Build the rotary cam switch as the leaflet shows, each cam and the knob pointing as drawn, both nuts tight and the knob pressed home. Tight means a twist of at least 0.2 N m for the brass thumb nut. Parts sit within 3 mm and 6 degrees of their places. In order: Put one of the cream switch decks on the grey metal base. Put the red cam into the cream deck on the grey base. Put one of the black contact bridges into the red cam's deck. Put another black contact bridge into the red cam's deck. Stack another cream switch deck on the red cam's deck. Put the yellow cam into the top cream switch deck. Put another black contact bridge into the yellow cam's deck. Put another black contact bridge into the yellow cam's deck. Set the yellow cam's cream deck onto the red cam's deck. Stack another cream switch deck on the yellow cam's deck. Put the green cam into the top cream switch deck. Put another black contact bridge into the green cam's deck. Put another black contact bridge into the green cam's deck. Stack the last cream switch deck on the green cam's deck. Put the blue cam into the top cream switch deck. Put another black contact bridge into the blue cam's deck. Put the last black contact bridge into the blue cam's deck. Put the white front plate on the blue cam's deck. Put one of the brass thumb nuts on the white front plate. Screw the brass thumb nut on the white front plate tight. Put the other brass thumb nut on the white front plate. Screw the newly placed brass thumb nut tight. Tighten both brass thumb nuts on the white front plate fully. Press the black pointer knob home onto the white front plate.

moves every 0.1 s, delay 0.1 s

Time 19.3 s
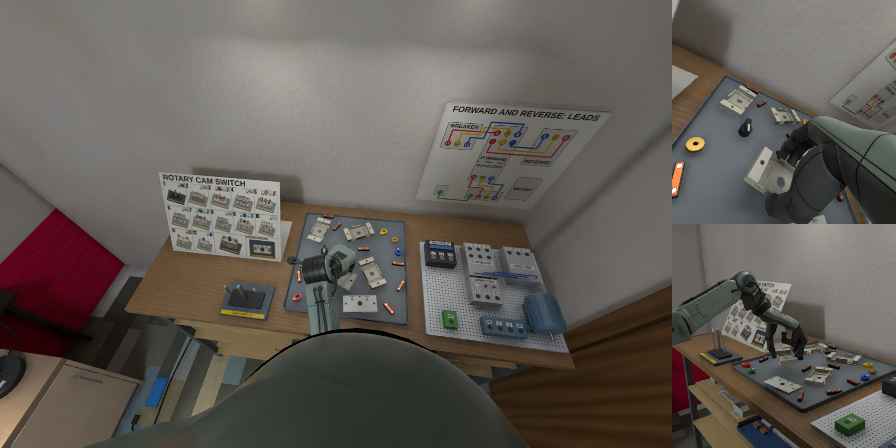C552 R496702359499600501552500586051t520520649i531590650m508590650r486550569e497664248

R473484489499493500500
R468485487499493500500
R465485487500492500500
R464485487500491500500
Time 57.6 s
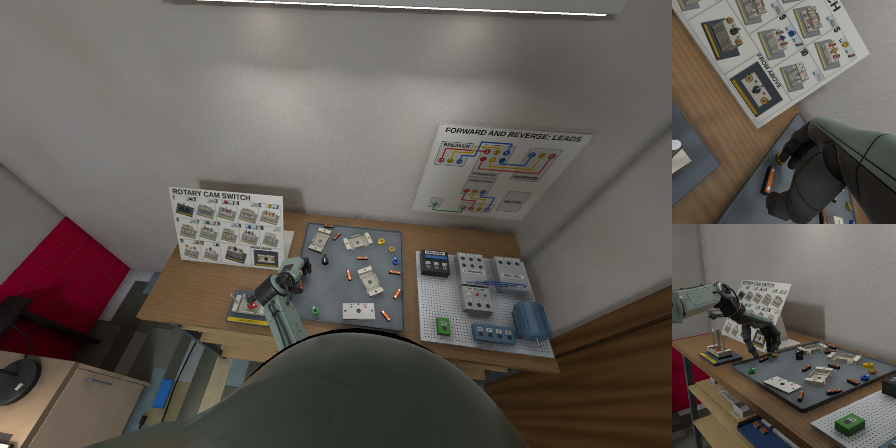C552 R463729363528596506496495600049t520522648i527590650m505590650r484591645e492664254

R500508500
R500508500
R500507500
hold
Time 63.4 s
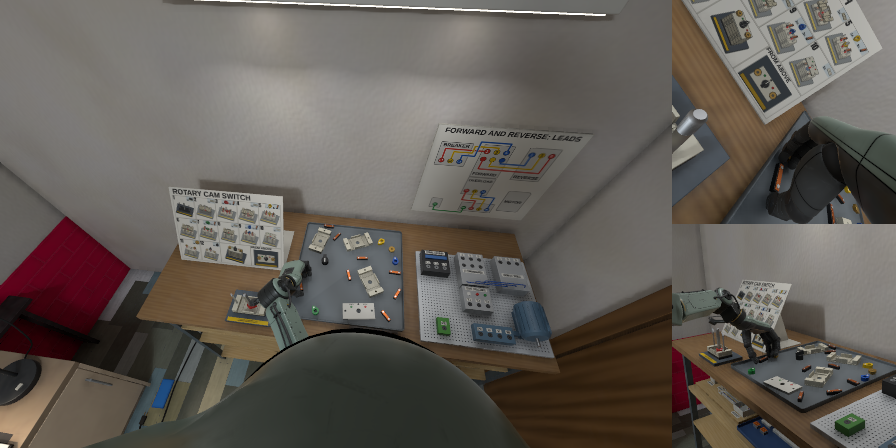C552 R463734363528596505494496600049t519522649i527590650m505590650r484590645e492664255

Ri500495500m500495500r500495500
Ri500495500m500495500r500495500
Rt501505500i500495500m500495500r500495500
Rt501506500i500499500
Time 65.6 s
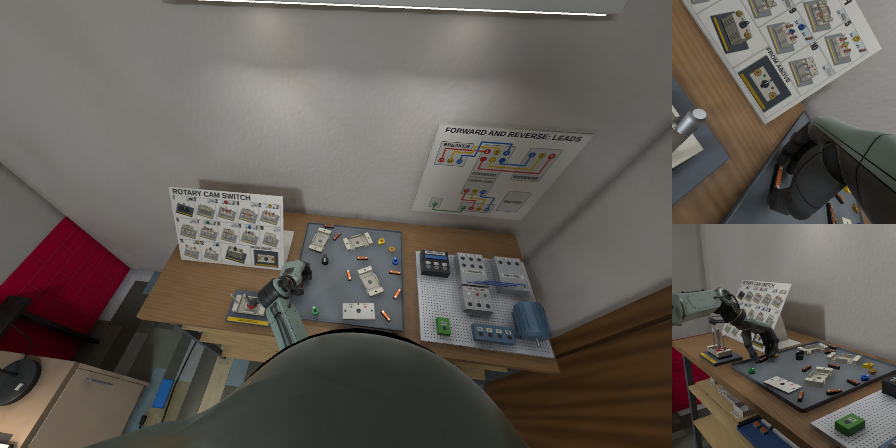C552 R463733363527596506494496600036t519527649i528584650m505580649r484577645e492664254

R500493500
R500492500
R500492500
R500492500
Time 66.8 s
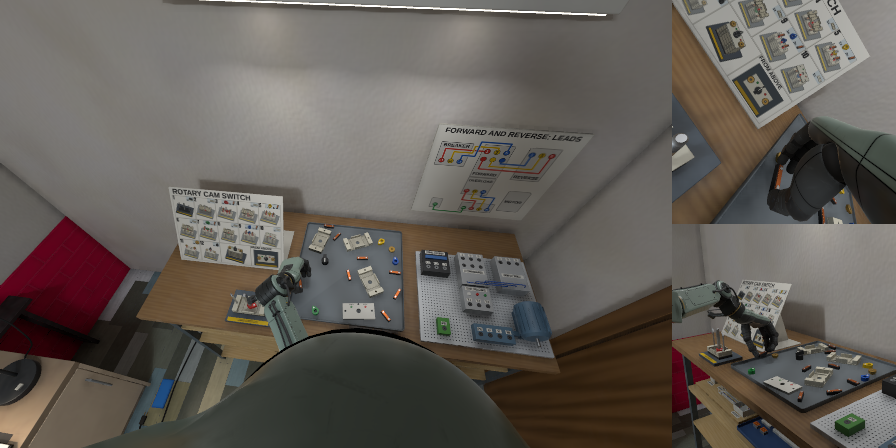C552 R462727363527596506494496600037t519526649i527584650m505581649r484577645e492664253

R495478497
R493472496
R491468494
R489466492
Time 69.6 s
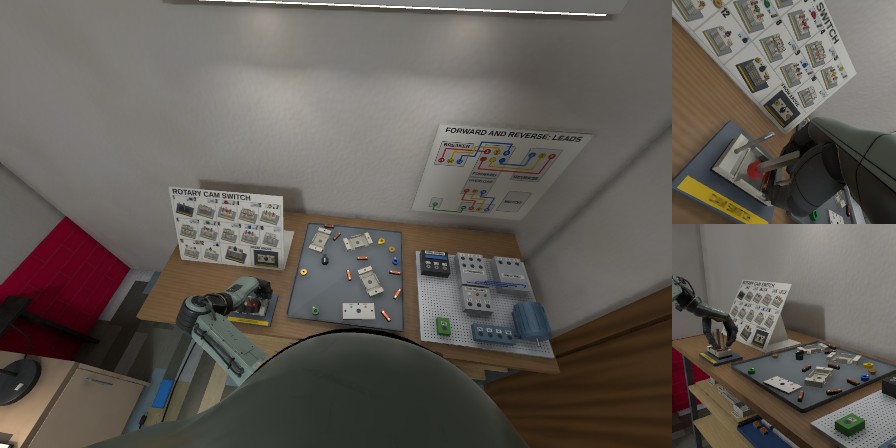C552 R429723341531595497525495597029t519532649i527580650m505580649r484581645e475660261

R500495500
R500490500t500499500i500502500m500502500r500502500
R501484500t500498500
R501479501
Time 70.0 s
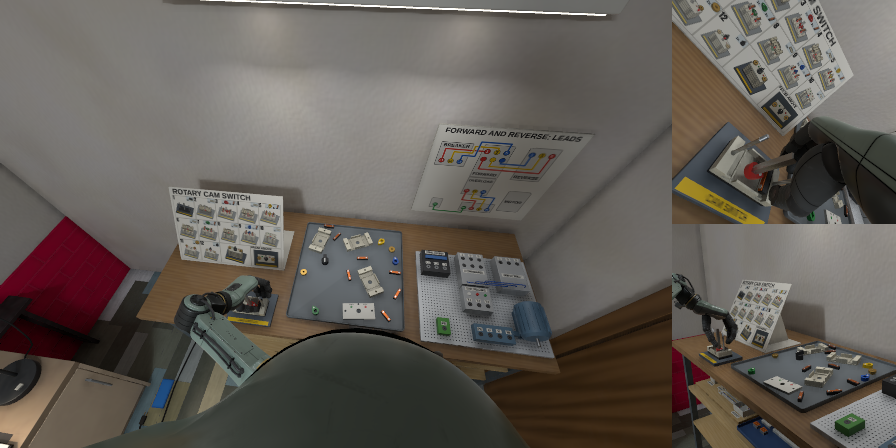C552 R429720341531595497525495597031t519531649i527581650m505581649r484582645e475661261

R500476501t500497500i500502500m500502500r500502500
R499475500t500499500
R500476500t500497500i500503500m500503500r500503500
R500478500t500499500i500501500r500501500
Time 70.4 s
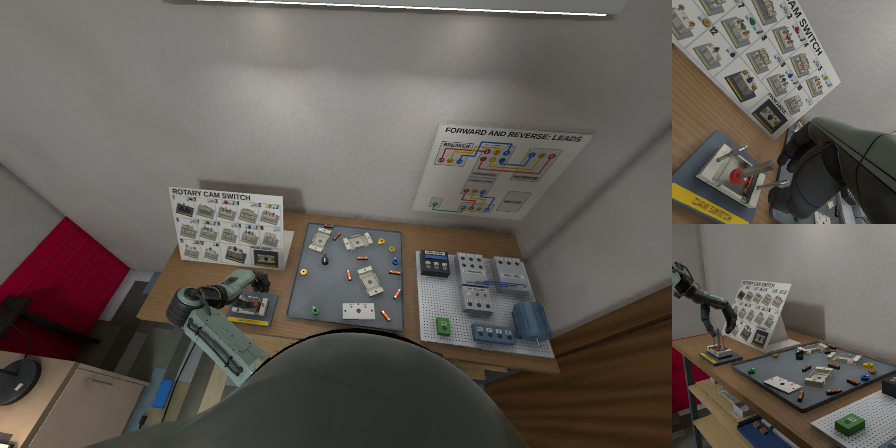C552 R429709341530595497525495597035t519529649i527583650m505583649r484584645e475661261

R500483500t500498500i500502500m500502500r500502500
R500489500
R500495500
hold
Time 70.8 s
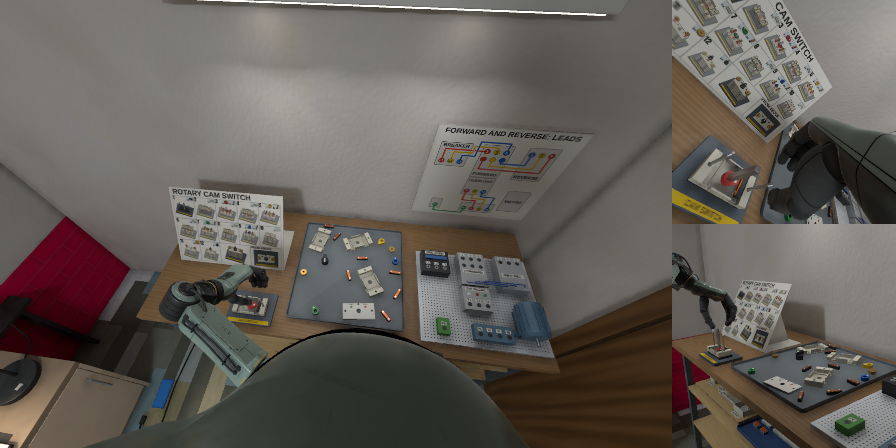C552 R429703341530595497525495597039t519527649i528585650m505586649r484586645e475660261

hold
R501500500
Rt500495501i499506502m500495498r500499500
Rt500484502i497519503m501480485r501484492
Rt500470501i494529501m502469464r502465470
Rt501469499i494528498m502473453r503464447
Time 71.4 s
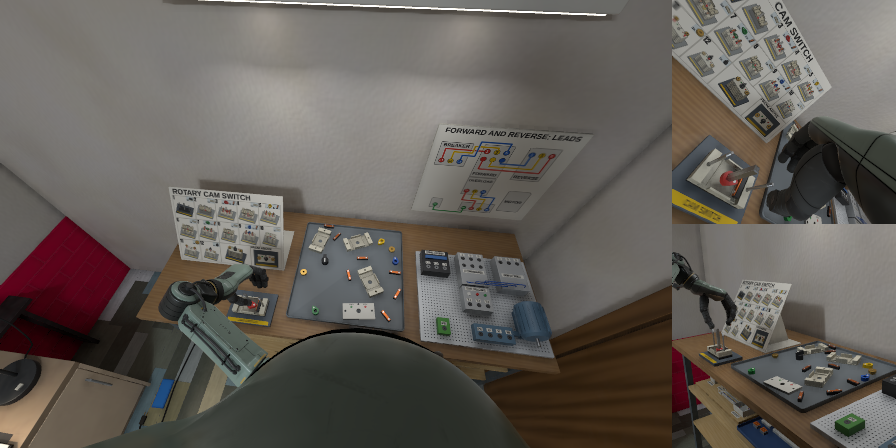C552 R429702341531595497525495597045t519522650i526593652m505578645r484582644e475660261

Rt501475496i495521495m502488462r502481450
Rm501498476r501495469
Ri499506498m500500489r500501486
Rr500500493
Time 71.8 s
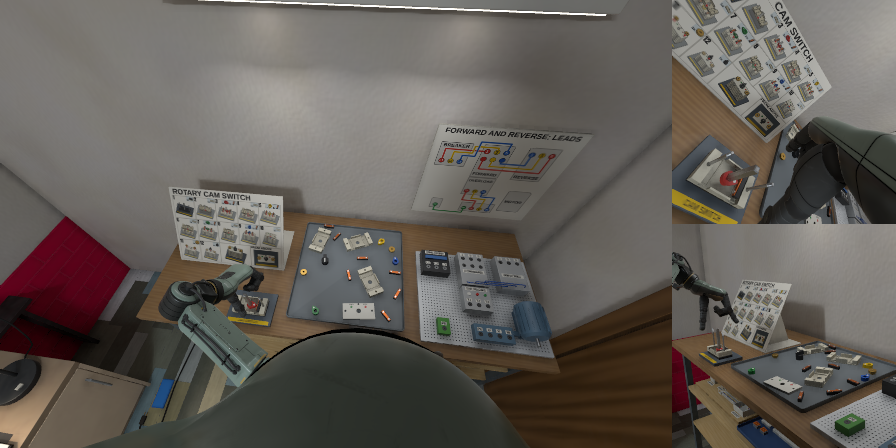C552 R429702341531595497525495597079t520489648i520621650m508553595r486548587e475660261

Rm500500498
Rt500503501i500499500
R500500500500500502500t500501501i499500500
R500499500501500504500t500504502i500498501
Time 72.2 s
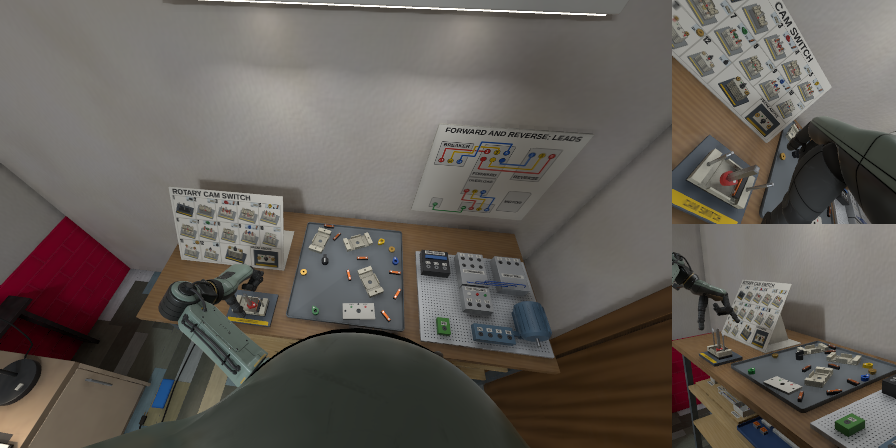C552 R429702341531595497525495597082t520487647i520623649m508553590r486548580e475660261

R501499500501499506500t500502501
R501499499501498508500t500504501i500498501
R502500499501498511500t500505500i500496500
R503500500502498513500t500505500i500495500
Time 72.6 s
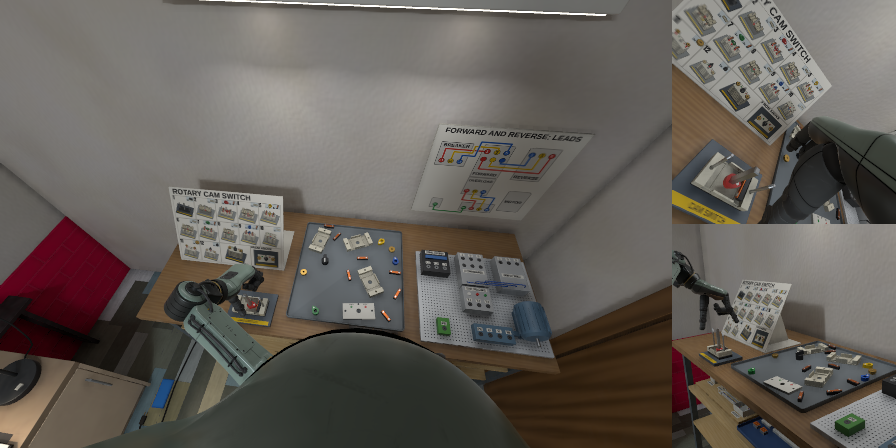C552 R429702341522597498524496597077t520491649i520621650m508553590r486548580e478661259

R503499500502498514500t500504500i500498500
R503499499502497515500t500505500i500501499
R503500499502497515500i500500498
R503500499502497515500t500505500i500498498
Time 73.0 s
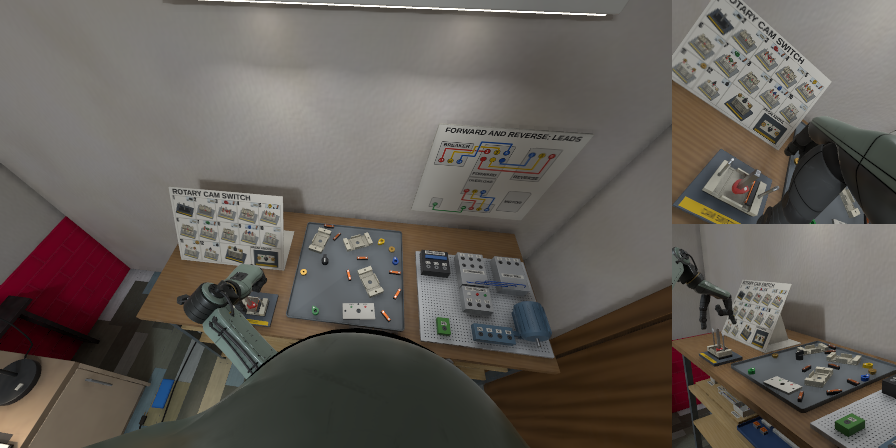C552 R429702341501600501521499598066t520497649i520611652m508553590r486548580e487663253

R502500499502497516500t500506500i500505499
R503501499502498516500t500509500i500511499
R503501500503498515500t500509499
R503501500503498515500t500510493i500504499
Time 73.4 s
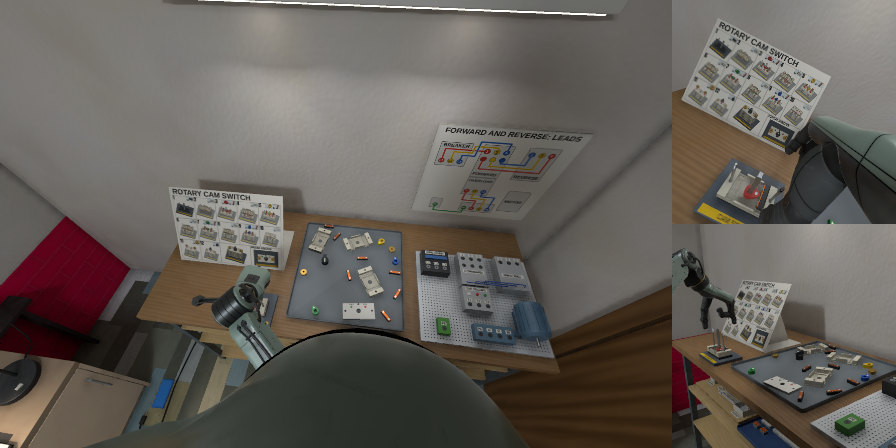C552 R429702341478597503517500599061t520505649i520617651m508553590r486548580e496664245

R503501499502498515500t500510487
R502501499502497514500t501507494i500499500
R501501500502498512500t500502504i500491501m500500497r500501497
R501500500501499510500t500498503i500499500m500499500r500501500
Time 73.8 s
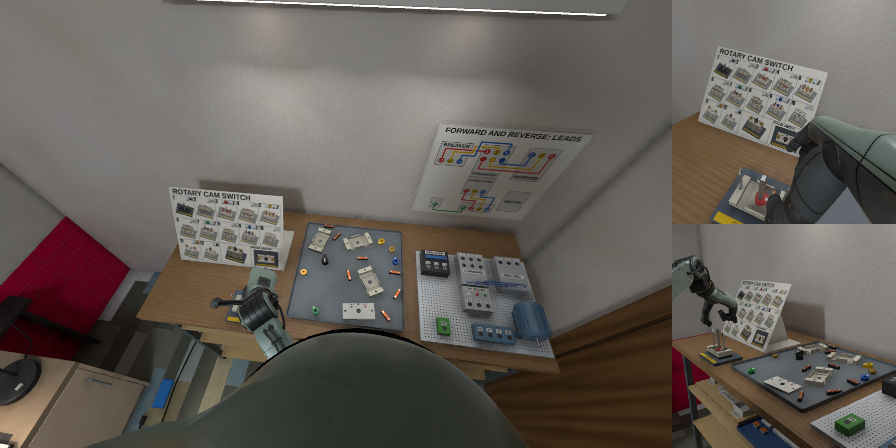C552 R429702341457590505513500599050t520518639i520620650m508553590r486548580e502664237

R501500500501499507500t500502492i499499500m500500501r500500501
R502500501501499504500t502506484i500498499
R501501500501500502500t501503490i500491500
Rt501502493i500490499
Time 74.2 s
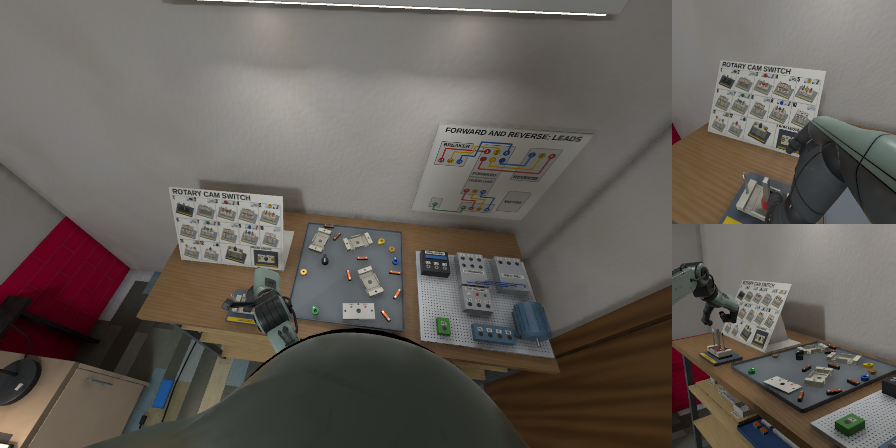C552 R429702341447585506511500599044t521521635i519615651m508553590r486549580e504664234

Ri500491500
Rt500501498i500490495
Ri501490489
Ri502490484
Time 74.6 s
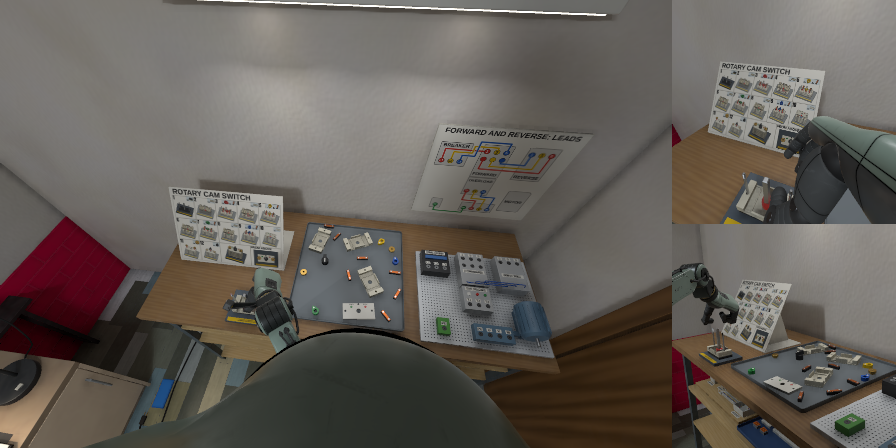C552 R429702341446584506512500599036t522523629i520602649m508553590r486548580e504664233

Rt499499502i501493489
Rt500503499i499500503m500500498r500500498
Rt499499501i499502503m500500499r500500499
Rt500499500i501499496
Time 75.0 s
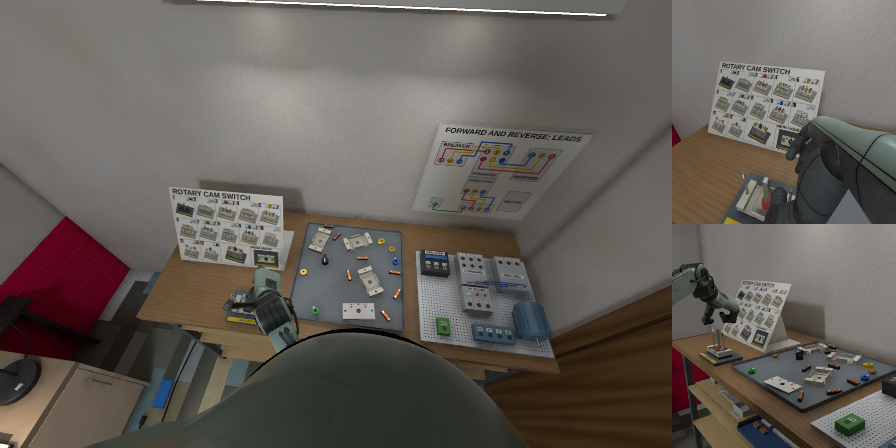C552 R429702341446584506512500599030t522523630i521592636m508553590r486548580e504664233

Rt500499503i501497496
Rt500503502i501495498m500500496r500500497
Rt500504500i500496499
Rm500500496r500500496
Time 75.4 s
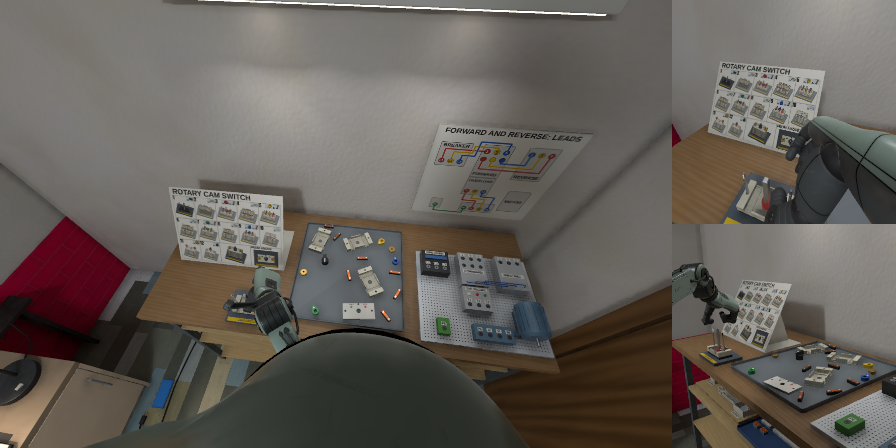C552 R429702341446584506512500599029t522523631i521590635m508553588r486548579e504664233

Rm500500496r500500497
Rm500500496r500500497
Rt500497498i500503497m500500506r500500505
Rt500496499i500504498m500500507
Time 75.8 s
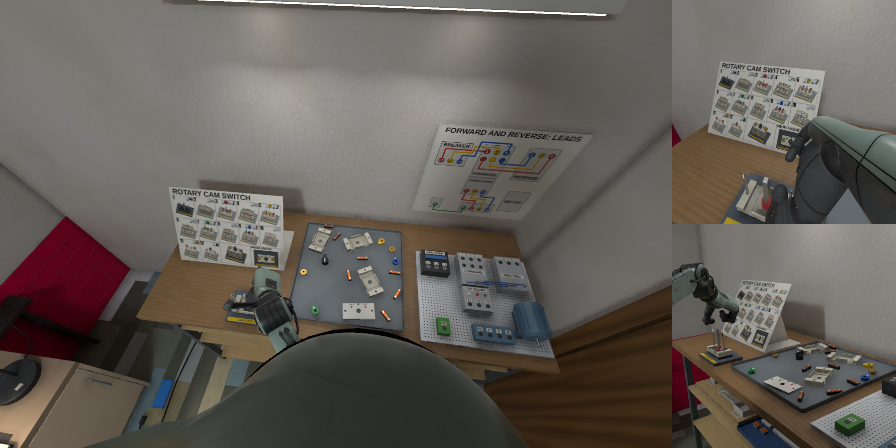C552 R429702341446584506512500599024t521527630i522587633m508553582r487549574e504664233

Ri500502498
Rm500500502
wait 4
Rt501499502i500502503
Rt501493511i498511513
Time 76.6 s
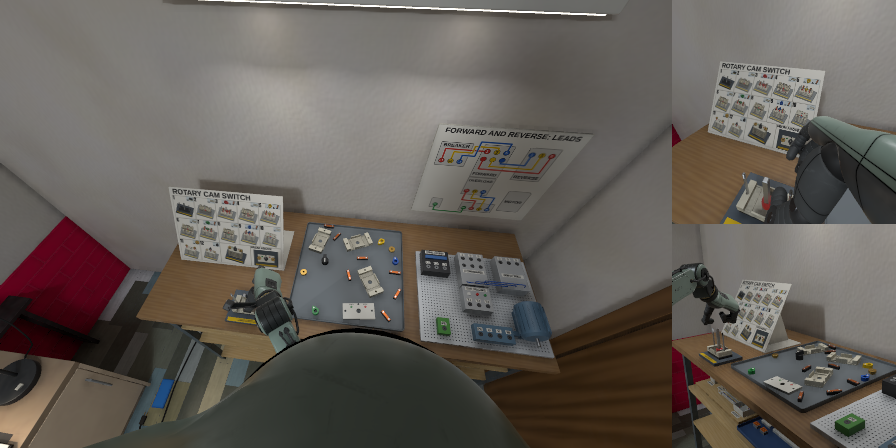C552 R429702341446584506512500599029t521523629i522589631m508552590r486548580e504664233

Rt503483518i497526517
Rt498472516i498535511
Rt498473508i500520505
Rt498483501i501505501
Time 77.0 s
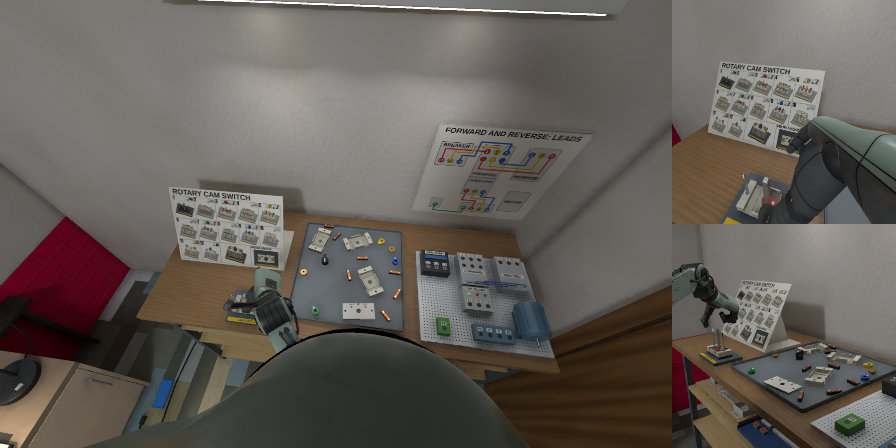C552 R429702341446584506512500599068t522500648i519623648m508552590r486548580e504664233

Rt499493499i501500500
Rt499497499
hold
Ri500500501
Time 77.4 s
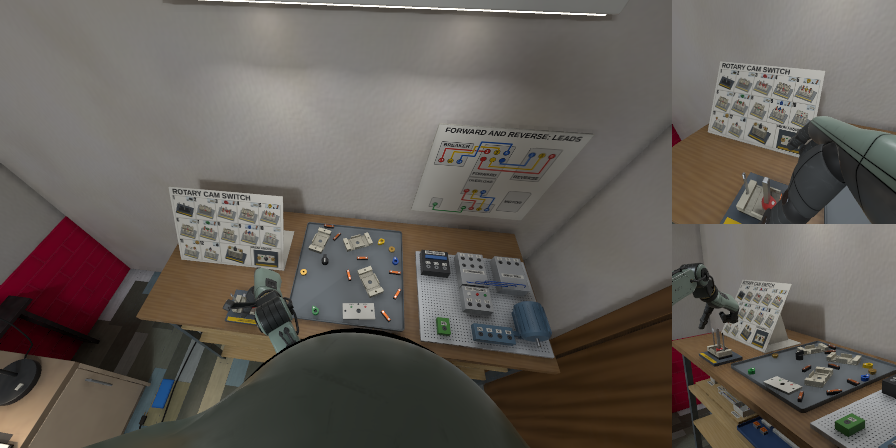C552 R429702341446584506512500599082t520488648i520625648m508552590r486548580e504664233

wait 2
Ri500501500
Ri500501500
hold
Rt499504501i500499500
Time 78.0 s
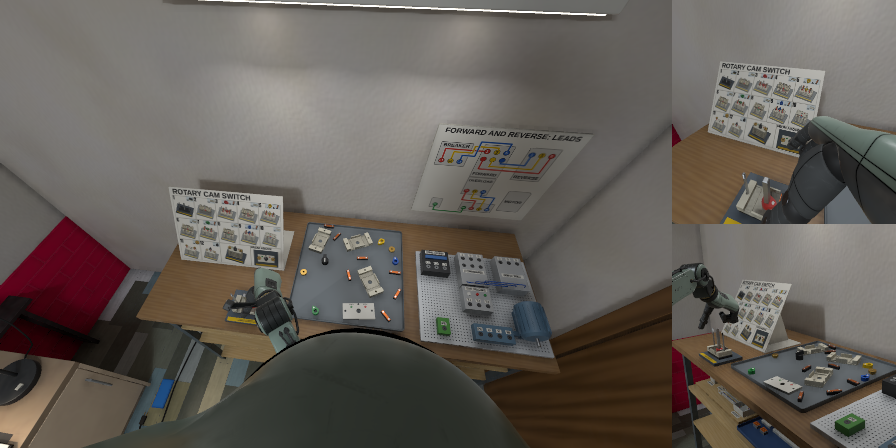C552 R429702341446584506512500599083t520487648i520625648m508552590r486548580e504664233

Rt500509501i500496501
Rt500512501i500493501
Rt500512500i500491501
Rt500511500i500490501
Rt499510500i499490500
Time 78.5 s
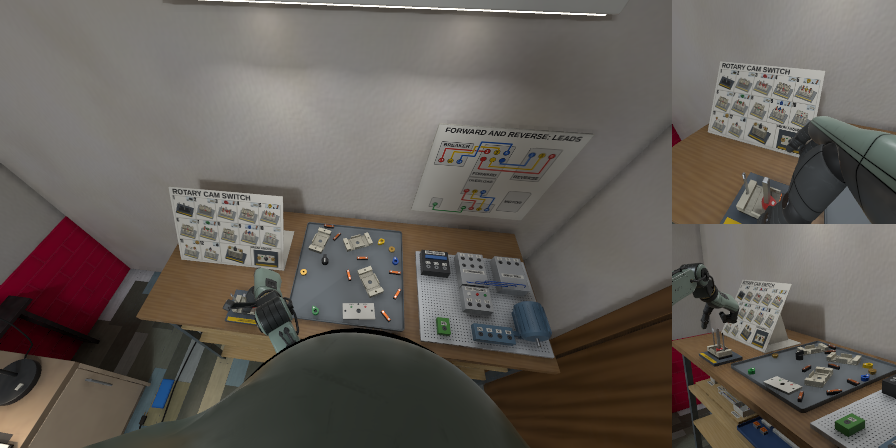C552 R429702341446584506512500599064t520501649i520616650m508552590r486548580e504664233

Rt500511500i500489500
Rt500511500i500489500
Rt500511500i500489500
Rt500503500i500489500
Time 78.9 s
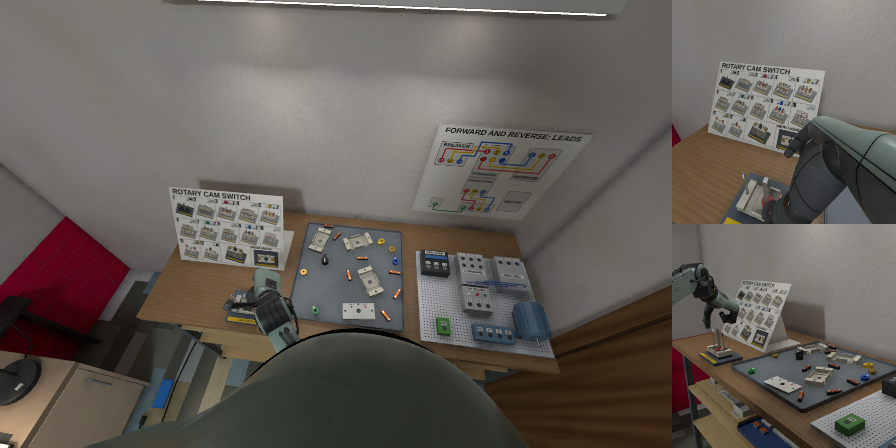C552 R429702341446584506512500599047t520513649i520604650m508552590r486548580e504664233

Rt500502500i500495500
Rt500502500i500495500
Ri500497500
Rt500501500i500498500
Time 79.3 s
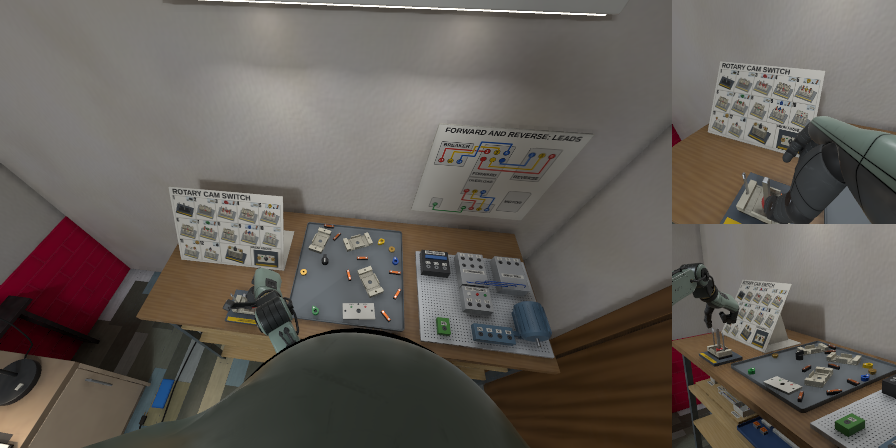C552 R429702341446584506512500599037t520518649i520595650m508552590r486548580e504664233

Rt500505500i500494500m500500498r500500498
Rt500501500i500499500m500500501r500499500
Rt500502500i500497500m500500499r501500500
R501502500t500499500i500502500m500500501r500500501
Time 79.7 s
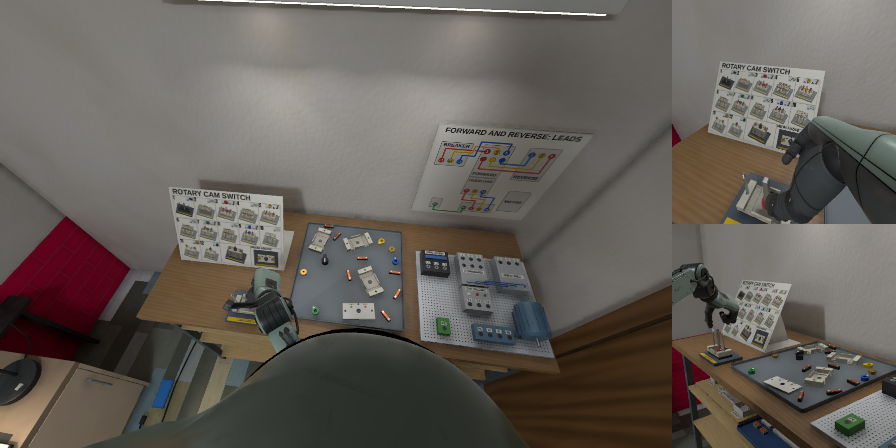C552 R429702341446584506512500599031t519521649i520590650m508552589r487548579e504664233

R502506500499499500500
R501511500
R500513500
R500515500
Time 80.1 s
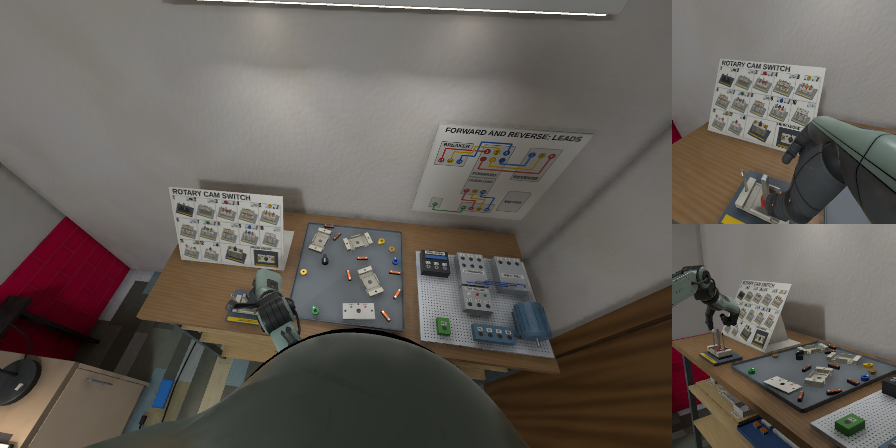C552 R429706341446584505511501599032t519521649i520592650m508552589r487548580e504664233

R500514500
R500514499
R500515499
R500515500
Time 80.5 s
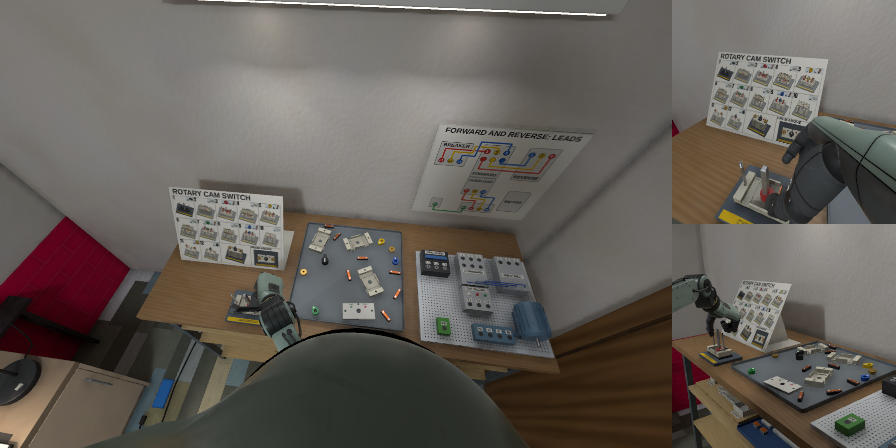C552 R429711341446584505511501599032t519521649i520592650m508552589r487548580e504663233

R500515500
R500514500
R501515500
R501513500
